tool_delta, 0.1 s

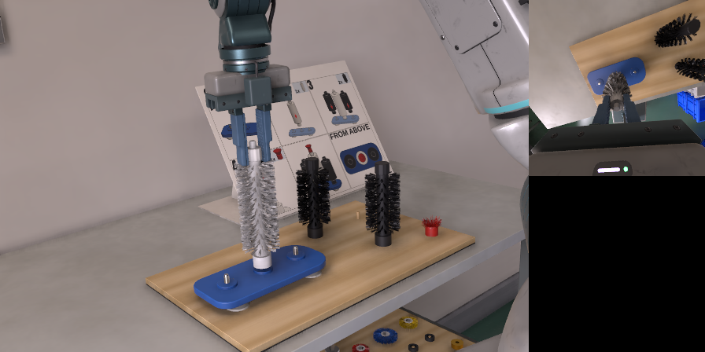R -31 220 821, 0 100 0, 91 0 42, 23. Camera 434, -2 29 96, 100 7 0

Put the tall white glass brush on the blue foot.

R500501499499501500494
